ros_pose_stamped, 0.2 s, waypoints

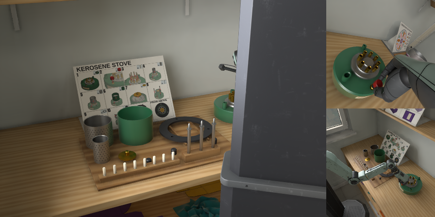R 697 88 107, 0 0 -100, 93 -37 0, 10, tips 20 36 148, 21 77 150, 8 54 76, -14 51 67. Base. Camera -787 89 721, 88 23 -41, 24 -97 -2
pose: {position: {x: 0.6972, y: 0.0881, z: 0.1070}, orientation: {x: 0.829, y: 0.560, z: -0.001, w: 0.002}}
gripper: {position: 0.0103}
thumb: {thumb_x: 0.0202, thumb_y: 0.0362, thumb_z: 0.1484}
index: {index_x: 0.0206, index_y: 0.0770, index_z: 0.1498}
middle: {middle_x: 0.0082, middle_y: 0.0543, middle_z: 0.0758}
ring: {ring_x: -0.0142, ring_y: 0.0514, ring_z: 0.0669}
base: {forward: 0.0000, left: 0.0000, turn_left: 0.000}

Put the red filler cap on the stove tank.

pose: {position: {x: 0.6976, y: 0.0911, z: 0.1029}, orientation: {x: 0.832, y: 0.555, z: -0.001, w: -0.002}}
gripper: {position: 0.0000}
thumb: {thumb_x: 0.0215, thumb_y: 0.0488, thumb_z: 0.1448}
index: {index_x: 0.0227, index_y: 0.0652, index_z: 0.1468}
middle: {middle_x: 0.0082, middle_y: 0.0535, middle_z: 0.0756}
ring: {ring_x: -0.0143, ring_y: 0.0515, ring_z: 0.0668}
base: {forward: 0.0001, left: 0.0000, turn_left: 0.001}
